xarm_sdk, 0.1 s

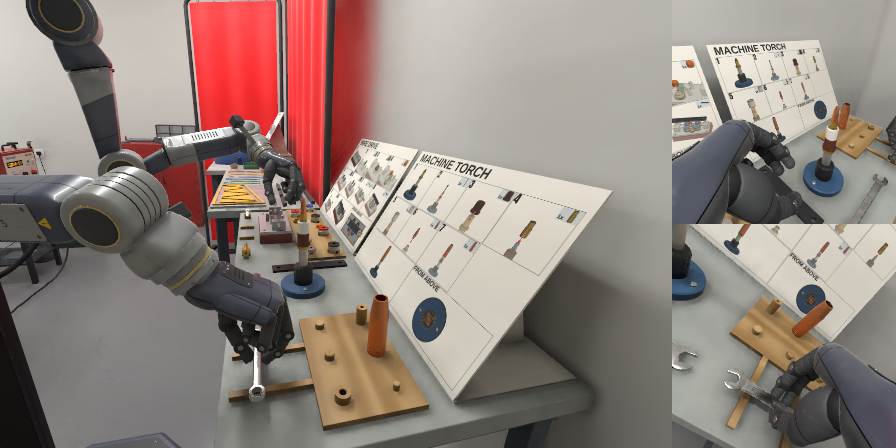R 422 -252 36, 5 0 -100, 100 1 5, 7, tips 15 35 124, 23 57 125, 6 57 125, -10 43 56, -22 42 51. L 479 111 151, -12 -66 -74, -90 39 -20, 25, tips 15 -27 124, 23 -67 126, 6 -67 126, -10 -40 66, -21 -40 59. Base. Camera 432 -605 328, 23 92 -32, 97 -23 4
right.set_servo_cartesian([421.9, -251.8, 36.4, 177.3, 0.1, 90.6])
right.set_gripper_position(66)
right.move_thumb(14.8, 34.8, 124.2)
right.move_index(23.2, 57.3, 125.2)
right.move_middle(6.1, 57.1, 124.9)
right.move_ring(-10.0, 42.9, 56.2)
right.move_little(-21.8, 41.6, 51.1)
left.set_servo_cartesian([479.0, 110.6, 151.4, -165.2, -39.6, -123.2])
left.set_gripper_position(223)
left.move_thumb(14.6, -26.8, 124.5)
left.move_index(23.4, -66.7, 125.6)
left.move_middle(5.8, -67.4, 125.7)
left.move_ring(-10.2, -40.4, 65.8)
left.move_little(-21.4, -39.5, 59.3)
base.move(0.0, 0.0, 0.0)

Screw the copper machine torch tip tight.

right.set_servo_cartesian([420.4, -252.4, 26.5, 177.3, 0.2, 90.4])
right.set_gripper_position(0)
right.move_thumb(15.4, 44.6, 121.3)
right.move_index(22.8, 52.9, 123.4)
right.move_middle(5.8, 52.7, 122.9)
right.move_ring(-10.2, 42.8, 56.0)
right.move_little(-21.1, 40.8, 51.7)
left.set_servo_cartesian([478.9, 110.7, 151.4, -165.2, -39.6, -123.2])
left.move_thumb(14.3, -26.2, 124.5)
left.move_ring(-10.3, -40.4, 65.8)
left.move_little(-21.1, -39.6, 59.3)
